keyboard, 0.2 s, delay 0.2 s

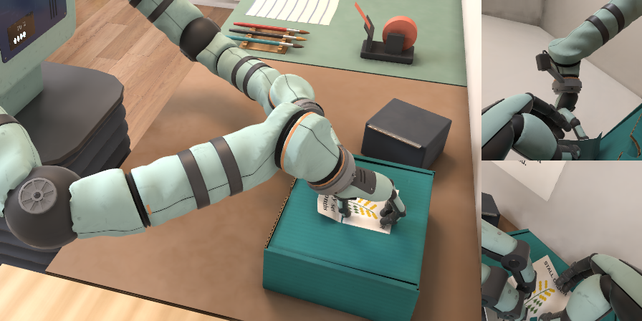R 179 544 548, 10 96 25, 99 -6 -16, 40, tips 13 13 105, 17 65 106, 4 65 105. L 130 517 598, 25 50 -83, -15 87 48, 19, tips 12 -22 104, 18 -54 105, 3 -54 105. Base. Camera 642, 0 63 78, 100 0 0

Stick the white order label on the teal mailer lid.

R> middle -1 0 0 L> a1 w1 x2 thumb 0 -1 0
